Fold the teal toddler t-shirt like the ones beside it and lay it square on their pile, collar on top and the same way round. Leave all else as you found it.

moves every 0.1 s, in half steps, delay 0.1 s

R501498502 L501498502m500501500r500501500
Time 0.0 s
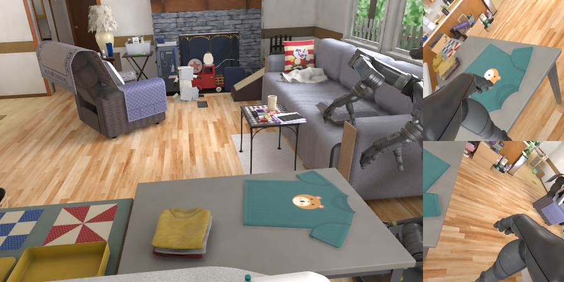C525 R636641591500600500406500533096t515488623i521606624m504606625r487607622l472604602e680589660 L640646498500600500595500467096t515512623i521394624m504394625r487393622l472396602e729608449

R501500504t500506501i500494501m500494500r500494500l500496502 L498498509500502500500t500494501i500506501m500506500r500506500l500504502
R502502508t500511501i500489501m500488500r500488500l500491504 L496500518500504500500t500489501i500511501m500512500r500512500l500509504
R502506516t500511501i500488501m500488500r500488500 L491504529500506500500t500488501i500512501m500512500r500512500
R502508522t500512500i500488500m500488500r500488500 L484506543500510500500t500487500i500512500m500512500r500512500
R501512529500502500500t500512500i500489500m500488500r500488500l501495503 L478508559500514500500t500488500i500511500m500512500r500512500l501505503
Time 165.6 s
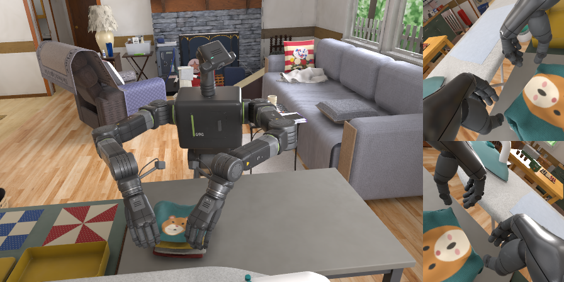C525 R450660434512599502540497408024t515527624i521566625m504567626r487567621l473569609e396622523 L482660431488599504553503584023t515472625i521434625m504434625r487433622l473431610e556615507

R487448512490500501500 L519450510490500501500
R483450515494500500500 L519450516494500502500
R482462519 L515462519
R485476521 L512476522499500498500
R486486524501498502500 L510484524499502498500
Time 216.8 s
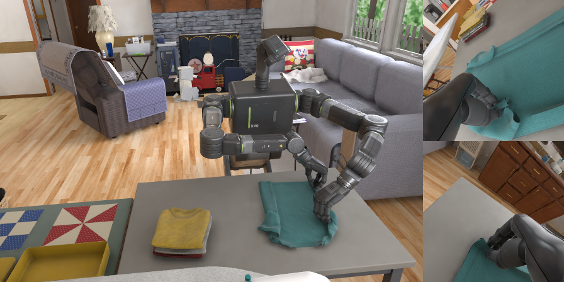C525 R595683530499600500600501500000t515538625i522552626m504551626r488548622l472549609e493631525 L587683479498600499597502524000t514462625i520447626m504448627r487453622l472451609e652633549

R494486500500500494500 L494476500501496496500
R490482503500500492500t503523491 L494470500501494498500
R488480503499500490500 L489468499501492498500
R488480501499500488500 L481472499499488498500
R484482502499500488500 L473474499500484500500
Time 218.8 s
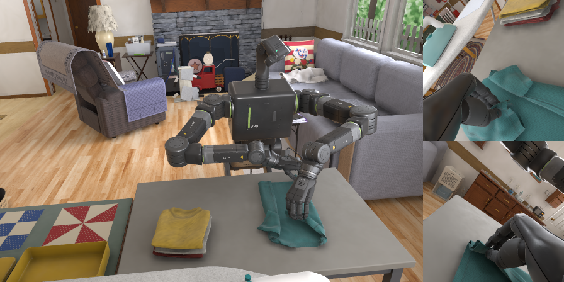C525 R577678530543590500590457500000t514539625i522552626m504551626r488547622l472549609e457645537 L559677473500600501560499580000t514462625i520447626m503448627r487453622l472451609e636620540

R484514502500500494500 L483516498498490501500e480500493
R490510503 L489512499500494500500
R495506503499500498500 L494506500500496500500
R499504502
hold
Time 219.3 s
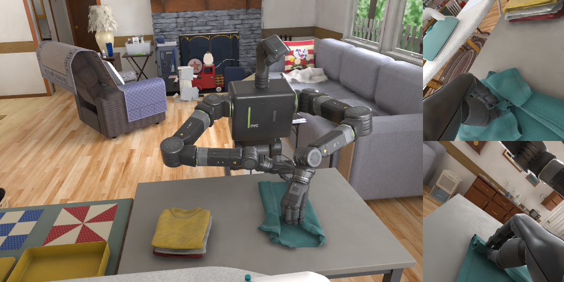C525 R574681530547588500588453500000t514539625i522552626m504551626r488547622l472549609e453647539 L556681472500600501554500584000t514462625i520447626m503448627r487453622l472451609e632620539

R501498502
hold
L501498502
hold
R502498501
L503500503
R503498503
L502498501
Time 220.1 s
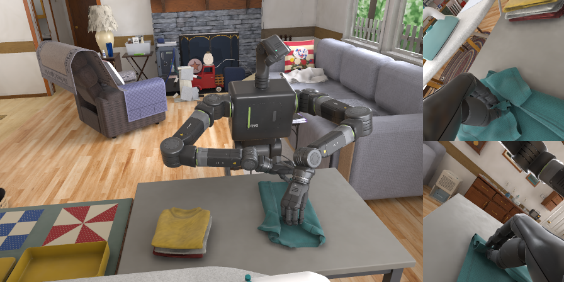C525 R574681530547588500588453500000t514539625i522552626m504551626r488547622l472549609e454647539 L556681472500600500554500584000t514462625i520447626m503448627r487453622l472451609e633620539

hold
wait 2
Rt503520492i498487495m500494497r500501500l500502500 Lt503478491i500511495m502506496r500498500l500498501
Rt502508496i499497498m500502498r499508500l499507501 Lt502491496i501499499m501497498r499490501l498492501
Rt501495499i499511500m500512500r500515500l499516500 Lt502507499i501490499m501487499r499485500l499482501
Rt501490500i499513500m500514500r500516500l500513500 Lt501513499i501484500m500486499r500484500l500484500
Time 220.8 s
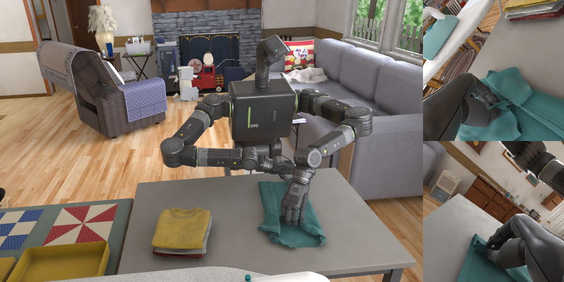C525 R574681530547588500588453500001t515539623i521555626m504555625r487555622l471557610e454647539 L556681472500600500554500584003t515461624i521443626m504443625r487444622l471442610e633620539

Rt500487501i500514499m500512500 Lt501516500i500486499m500488499r501491499
Rt500493501i500505500m500505500l501506500 Lt500509500i500493500m500494500r501492500l501494499
Ri500501500m500501500l501504500 Lt500503500i500499500m500498500l501496499
Ri500499500 Li500501500r500497500
Lt500499500
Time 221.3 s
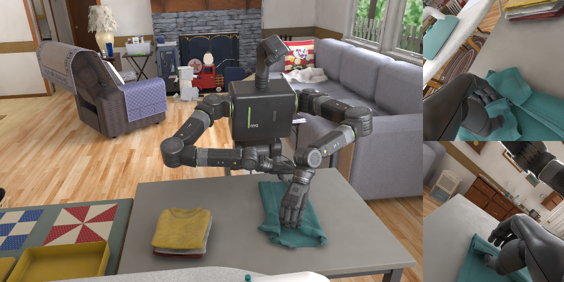C525 R574681530547588500588453500023t515528625i521566625m504566625r487565622l473568609e454647539 L556681472500600500554500584028t515475624i521432625m504431625r487431622l472429609e633620539

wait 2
R501498502501500502500 L501496502500498500500
R501498502502500506500 L501494502
R501498502501500510500 L501492502
R499496502499500513500 L501490502
R497494503499500519500 L501488502
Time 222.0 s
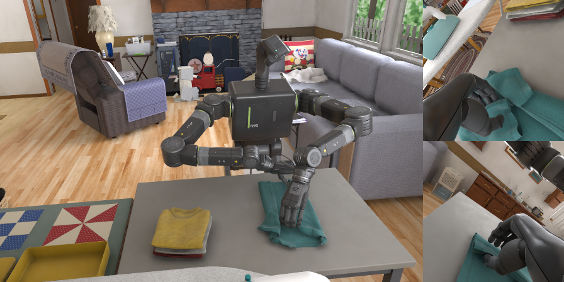C525 R574681530541591500591459500023t515528625i521566625m504566625r487565622l473568609e455645538 L556680472500600501553500585028t515475624i521432625m504431625r487431622l472429609e633620539

R497494503500500523500 L501484502
R494494502500500525500 L502482501
R492494502499500529500 L502480501
R492494502500500531500 L501476502
R492494502500500533500 L502476501
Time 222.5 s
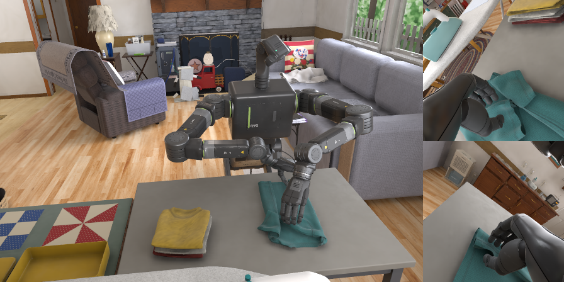C525 R571680530517598500598483500023t515528625i521566625m504566625r487566622l473568609e461636533 L556675472500600501553500585028t515475624i521432625m504431625r487431622l472429609e633618539

R490496503501500535500 L504476501498502501500
R488496503499500537500e544450478 L505474503498504501500
R484494502500500531500 L505472503500506500500
R480490501500500523500 L509472504500508500500
R469482500499502511500 L523466502500512500500
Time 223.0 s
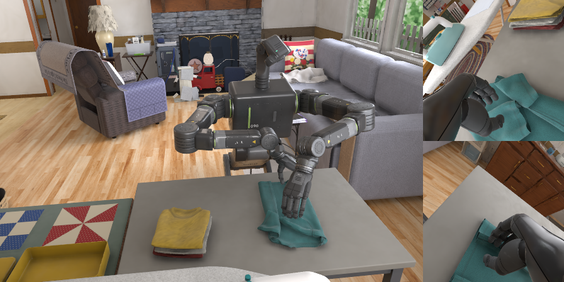C525 R566679530489599500599511500023t515528625i521566625m504566625r487566622l473568609e470625528 L558669472500600500557500582028t515475624i521432625m504431625r487431622l472429609e635615540

R458468498499506502500 L538460504500518500500e528490511
R448456497499508496500 L550460510500522500500e540490519
R443452496500510494500 L554466517500526500500
R438458493500512494500 L550476524500524500500
R434464492501514496500 L539486529500522500500
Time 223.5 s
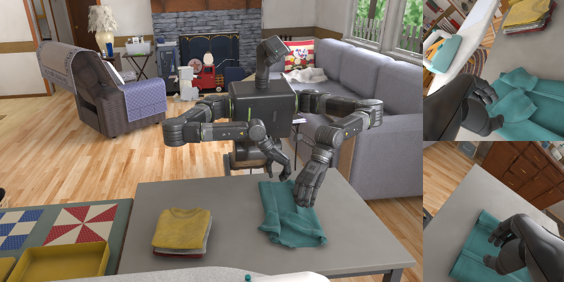C525 R552669529491600501599509491023t515528625i521566625m504566625r487566622l473568610e455621535 L570660475500600500572500569028t515475624i521432625m504431625r487431622l472429609e646614545

R426470493501514496500e428492548 L534490537500520500500
R423472491498514494500e426492557 L533490541502520499500
R423474489498516494500e429498560 L532492545502518499500
R424476487499516496500e437500560 L529492548500518500500
R431480481501518496500e448504555 L530498552500518500500
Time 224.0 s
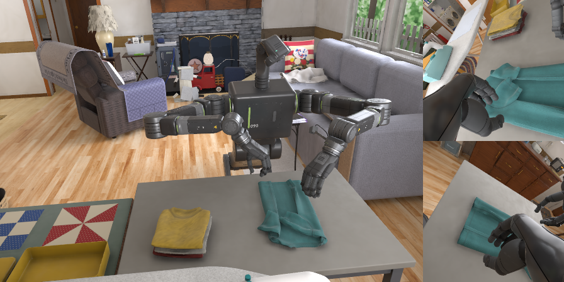C525 R532662526497600501597503477023t515528625i521566625m504566625r487566622l473568609e435620550 L579659486500600500583500555028t515475624i521432625m504431625r487431622l472429609e656616552

R442482476498516494500e461504547 L526494551500520500500
R457490468499516496500e475502531 L522498552502520499500
R469494461499516496500 L518496553502520499500
R478496448499516496500 L511500559500522500500
R482498439497516497500 L501502568500524500500
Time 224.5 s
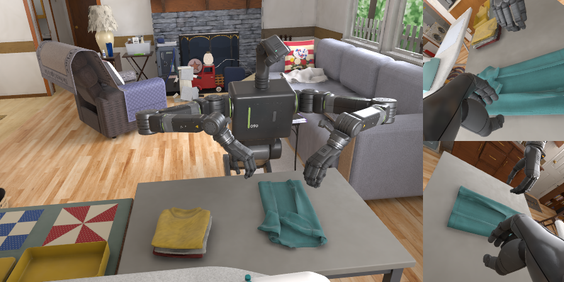C525 R521660515502600500593499462023t515528625i521566625m504566625r487566622l473568609e429621558 L584658501500600499592500538028t515475624i521432625m504431625r487431622l472429609e665618559

R484498432497516497500 L491504575502526499500e517504518
R483498426497516497500 L481506577502528499500e514504515
R485498425497514497500 L474508573500526500500e506504507
R490500428497512497500 L468510566502522499500e499504498
R496498437497512497500 L460510552502518501500e488504487
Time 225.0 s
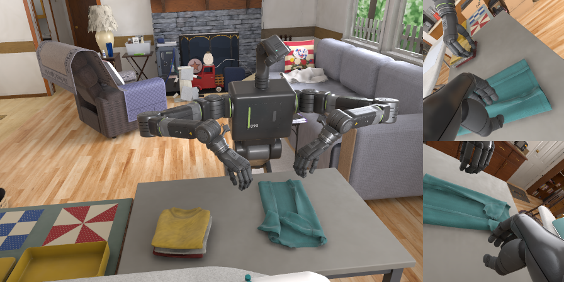C525 R517660495505600498587495450023t515528625i521566625m504566625r487566622l473568609e432622554 L579661520501600500599499515028t515475624i521432625m504431625r487431622l472429609e668619562

R501498450497510497500 L452510537501516502500e480500478
R515502455495508495500 L439510528501512502500e469502467
R528510458495506495500 L429508523501510502500e458502459
R541516458495504495500 L422510518501508502500
R549518458495504495500 L422512516499506504500
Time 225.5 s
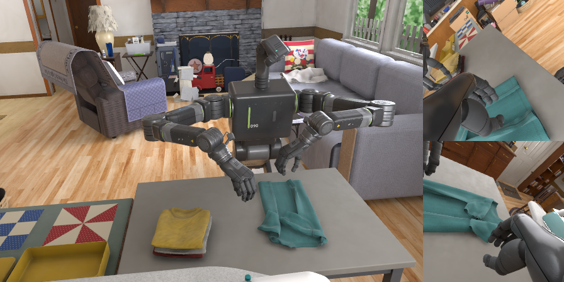C525 R522662482509599494583489445023t515528625i521566625m504566625r487566622l473568609e439623547 L562664527499600500600501504028t515475624i521432625m504431625r487431622l472429609e658619553

R551526464497504495500 L430516516499506504500
R550528468497504495500 L446518514499504504500
R540530479 L469522508
R530530488 L487528505
R519530493 L499532504e498514499
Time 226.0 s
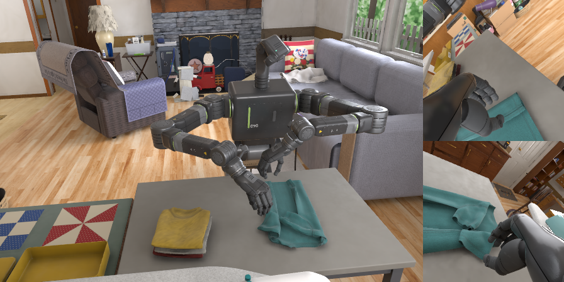C525 R534670474512599493581486443023t515528625i521566625m504566625r487566622l473568609e448628540 L549670529497600500600503501028t515475624i521432625m504431625r487431622l472429609e650623547

R514530496e512508491 L501534504e500514500
R510522497 L501530502500502500500e502514499
R506512498 L501520502
R502506501 L501508502
hold
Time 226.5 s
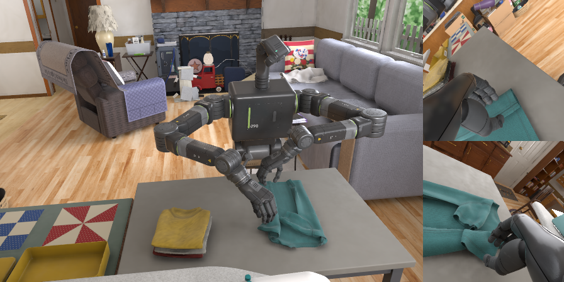C525 R536676473512599492581486443023t515528625i521566625m504566625r487566622l473568609e449629538 L549677530497600500600503500028t515475624i521432625m504431625r487431622l472429609e650625547

L501498502
hold
Rt500498500i500502500m500502500r500503500l500502500
R498504499501500502500 L502502501
R497510495l500502500 L503508503499500502500
R494514493501500504500 L503512505
R494516493501500504500 L503514505501500502500
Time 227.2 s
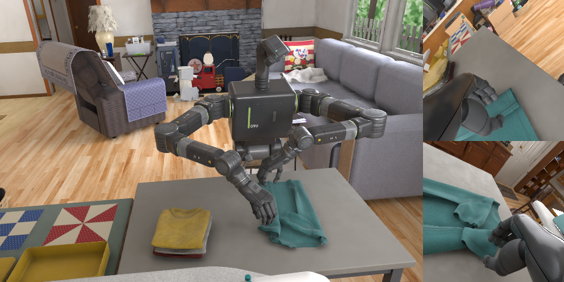C525 R535678472511599493581487443026t515526625i521567625m504568625r487568622l473570609e450630538 L549678530496600500600504500028t515475624i521432625m504431625r487431622l472429609e650627547

R495516495501500504500 L501512504501500502500
R495512495 L501510502
R497504497501500502500 L502504501
R500500500
hold
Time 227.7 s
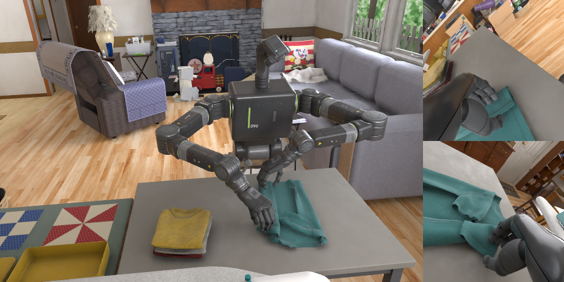C525 R534681470508599494581490443026t515526625i521567625m504568625r487568622l473570609e451631537 L550681530495600500600505500028t515475624i521432625m504431625r487431622l472429609e651629548

hold
L499500504
R499502502 L499504504501500502500
R499504502 L499506504
R501506502 L501506502
R501504502 L501504502
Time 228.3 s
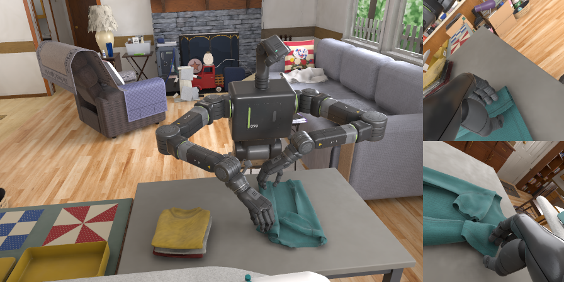C525 R534682470508599494581490443026t515526625i521567625m504568625r487568622l473570609e451632538 L549682531494600500600506500028t515475624i521432625m504431625r487431622l472429609e651630548

R501504502 L501504502
R501504502 L501502502t500498500i500501500r500504500l500505500
R501498502 L501498502t500493499i500503500m500501500r500505500
Lt501489498i500505499m500503500
Lt501490498i500505499r500503500l500502500
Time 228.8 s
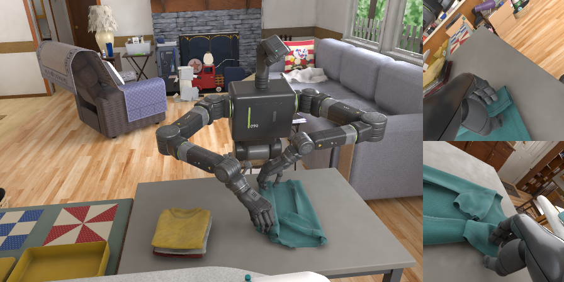C525 R534683470508599494581490443026t515526625i521567625m504568625r487568622l473570609e451632538 L549683531494600500600506500023t515471624i521433625m504432625r487435622l472433609e651630548

Ri500501500 Lt500493498i500505499m500503499r500503500l500503500
Lt500496499m500503499
Li500503500r500502500l500503500
Lm500502500
Lt500501501i500500501r500502500l500502500
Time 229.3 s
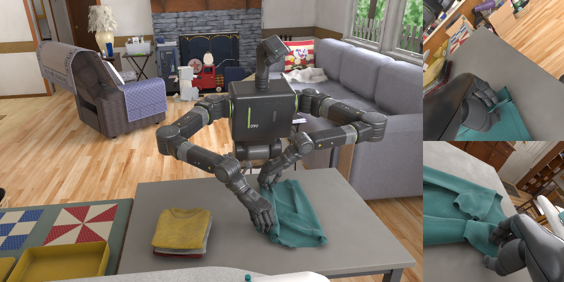C525 R534683470508599494581490443027t515526625i521568625m504568625r487568622l473570609e451632538 L549683531494600500600506500009t516463622i521439625m504437624r487440622l472438609e651630548

Rt500499500 Lt500503502
Lt500504501i500499500r500502500l500502500
L500500500t500503501m500501501r500502500
R501500502 L500502500r500502500l500502500
Rt499500499 L501504502t499502501
R502502501 Li500499501
Ri500499500
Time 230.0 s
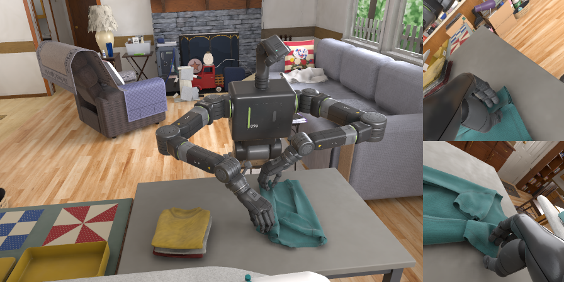C525 R534683470508599494581490443027t515526624i521568625m504568625r487568622l473570609e451632537 L549683530494600500600506500013t515467624i521439625m504438625r488443622l472441609e651630548

R501500502
Lr500501500
Rt500500501 Li500499500
Rt500498501i500499500m500499500r500499500l500499500 Ll500501500
R502500501t500503501i500495500m500495500r500494500l500495500 L501502502t500496499i500502500m500502500
R504500499t500504500 L499502502t501489497i500505499m500504499
R506500498t501505500i500495500m500495500r500494500l500495500 L496502501t502483494i500509497m500505498
R508500498t500506500i500495500m500494500r500494500l500494500 L494502502t502485494i500508497m500505498r500501500
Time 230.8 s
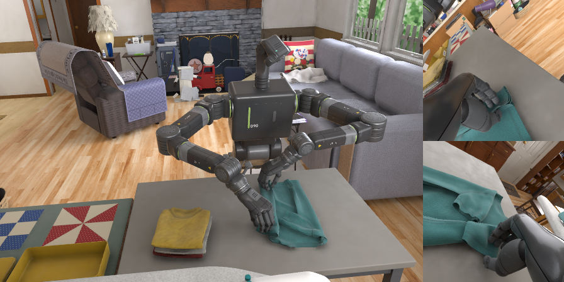C525 R534683470508599494581490443020t515528625i521563626m504563625r487563622l473566610e452632537 L549683530494600500600506500003t516460622i521443624m504441624r488443622l472442609e650630547

R506500498i500495500r500494500l500494500 L494500502t501489496l500501500
Rt500505500i500494500m500494500r500494500l500494500 L495500503r500501500
Rt500506500i500494500m500494500r500494500l500494500 L493500504i499507498
Rt500506500i500493500m500494500r500494499l500494500 L492500502t501489496m500503500r500501500l501501500
Rt500507499i500493499m500494499r500494499l500494500 L492502502
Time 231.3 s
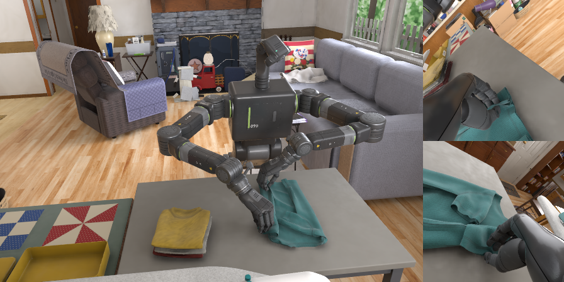C525 R535683469508599494581490443006t515534625i521556626m504554626r487554622l472556610e452632537 L547684530494600500600506500000t516458622i521443624m504443624r488445622l472443609e649630546

Rt500507499i500492498m500494499r500494500l500494500 Lt501488495i500508497m500503499r500501500l500501500
Rt501506500i500493498m500495500 L499500502i500509497m500503499r500501500l500501500
Rt501506500 L499500502l500501500
Rt501508499 L499502502
R502502501t501508499i499500500 Lr500501500l500501500
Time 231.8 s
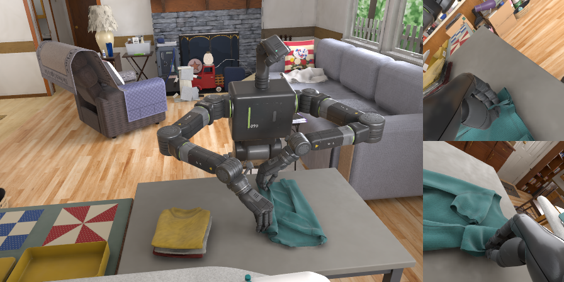C525 R535683469508599494581490443000t515539626i522548625m503549627r487547622l472549610e452632537 L546683530494600500600506500000t516458622i521444624m504444624r488446621l472444609e648631546

Rt501512496i499496498m501495497 Lt501487495
Rt502519492i499491496m501493496
R501500502t502524490i499488495m501492496 Lm501503499
hold
Ri497489495 Li499509497
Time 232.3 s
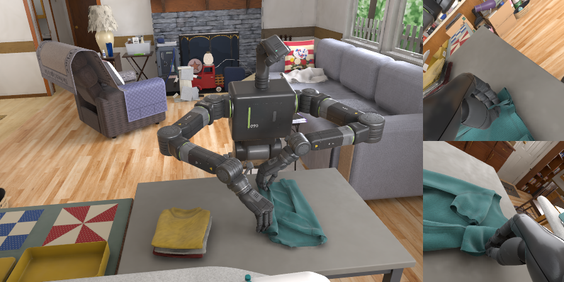C525 R535683469508599494581490443000t515543625i524548625m503549626r487547622l472549610e453632537 L546683530494600500600506500000t516458622i521443625m504444624r488447621l472445609e648631546

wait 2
Lm500504499
hold
Lm500503499
L503502503t501495498i500503499m500498500r500496501l499496501
L507502502t500508501i500494500m499491500r500491500l499490501
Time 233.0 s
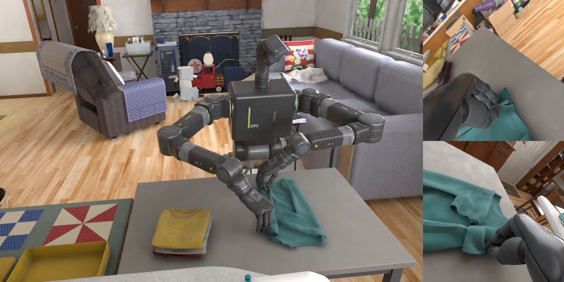C525 R535683469508599494581490443000t514544624i522549625m503549626r487547622l472549610e453632537 L546683530494600500600506500000t516458622i521443625m505444624r488446622l472444609e648631546

L509504502t499517502i500488501m499487501r500488500l501489500
L509504504t499518502i500487501m500488501r500491499l501491500
L507502504i500488501m500491501r500491500l501492499
L507502502t500508501i500491501m500494501
L507504502t501506501m500496501
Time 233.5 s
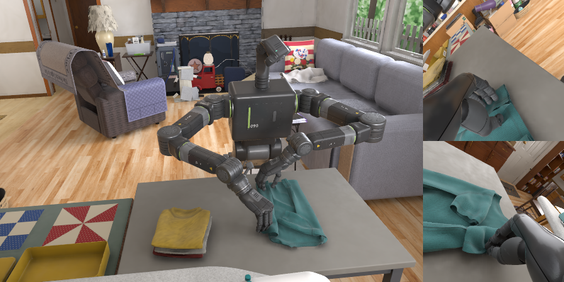C525 R535683469508599494581490443000t514544624i522549625m503549626r487547622l472549610e453632537 L548683530494600500600506500029t515474624i521430625m504430625r488431621l473429609e650631547

L507504502t501506501i500496500
L505502503
Li500498500
Lt500497500i500502500m500501500r500503500l500503500
Lt501489498i500507499m500503499
Lt502482495i500510498m500505498r500503500
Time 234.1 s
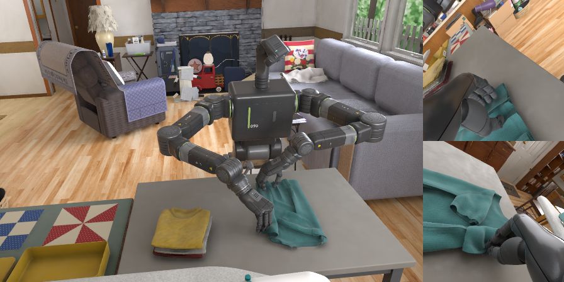C525 R535683469508599494581490443000t514544624i522549625m503549627r487547622l472549610e453632537 L549683530494600500600506500030t515474624i521428625m504429625r488432622l473430609e651631547

Li500509498m500505499r500502500l500502500
L501500502t500495499i500504500r500502500l500502500
Lt499504502i500500501m500501501r500502500l500502500
Lt499507503i500498501r500502500l500502500
Lr500503500l500503500
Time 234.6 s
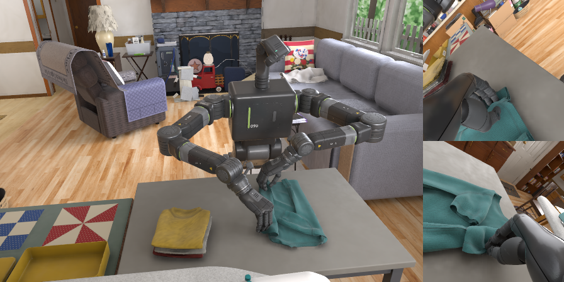C525 R535683469508599494581490443000t514544624i522549625m503549627r487547622l472549610e453632537 L549684530494600500600506500011t516462622i521437624m504434624r488435621l473433609e651631548

Lt499504502
Lt500504501
Lr500501500l500501500
L501498502r500501500
L501494502
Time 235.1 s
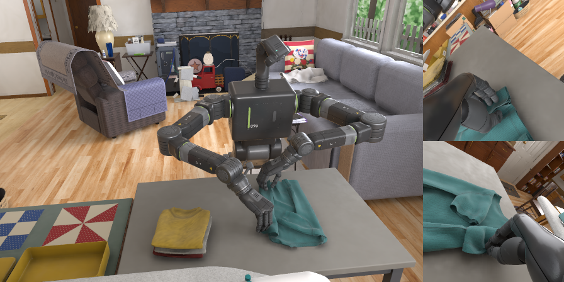C525 R535683469508599494581490443000t514544624i522549625m503549627r487547622l472549610e453632537 L549684530494600500600506500017t515467623i521436624m504434625r488438621l472436609e651631548

Lt500502501i500498501
L501496502
hold
hold
L502496501498500499500l500501500
Lt500496499i500503499m500502500r500501500
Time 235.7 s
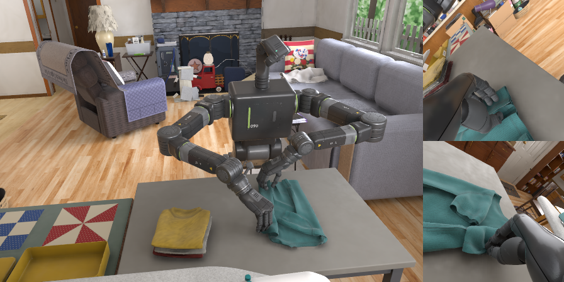C525 R535683469508599494581490443000t514544624i522549625m503549626r487547622l472549610e453632537 L549683530495600500600505500020t515469624i521434625m504434625r488439621l472437609e651630548

L502496501499500496500t501489497i500506499m500503500
L502496501501500496500t501483494i500509498m500505499
L502496499501500496500t501484495i500508498m500505499
Li500506498m500504499r500501500l500501500
L501496502i500506498m500503499r500502500l500502500
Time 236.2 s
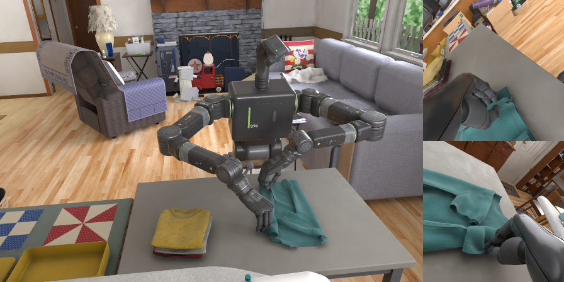C525 R535683469508599494581490443000t514544624i522549625m503549627r487547622l472549610e453632537 L550682530498600500600502500000t516455621i521440624m504439624r488440621l472438609e650629547

Lt501492497i499507498m500503499r500503500l500503500
hold
Li499508498
Lt501492497m500503500r500501500l500501500
Lt501491497
Li500509497r500501500l500501500
Lt501490496m500503499r500502500l500502500
Li500510497
